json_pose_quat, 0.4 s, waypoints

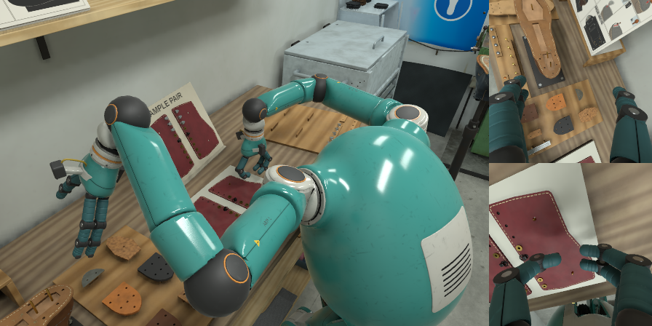R 390 71 884, 0 1 -100, 4 -100 -1, 24, tips 0 -21 130, 12 20 131, -12 20 131. L 244 625 1129, 20 54 -82, 98 -7 19, 126, tips 0 75 145, 12 -74 147, -12 -74 147. Base. Camera -338 676 1611, 64 -50 -58, -62 -79 0
{"right": {"position": [0.390, 0.071, 0.884], "rotation": [0.003, -1.000, -0.021, -0.002], "gripper": 0.024, "thumb": [0.000, -0.021, 0.130], "index": [0.012, 0.020, 0.131], "middle": [-0.012, 0.020, 0.131]}, "left": {"position": [0.244, 0.625, 1.129], "rotation": [0.128, -0.679, -0.670, -0.271], "gripper": 0.126, "thumb": [0.000, 0.075, 0.145], "index": [0.012, -0.074, 0.147], "middle": [-0.012, -0.074, 0.147]}, "base": [0.000, 0.000, 0.000]}

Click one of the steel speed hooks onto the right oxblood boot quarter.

{"right": {"position": [0.409, -0.093, 0.885], "rotation": [-0.001, -0.993, 0.122, -0.001], "index": [0.012, 0.020, 0.130]}, "left": {"rotation": [0.129, -0.679, -0.670, -0.271]}}
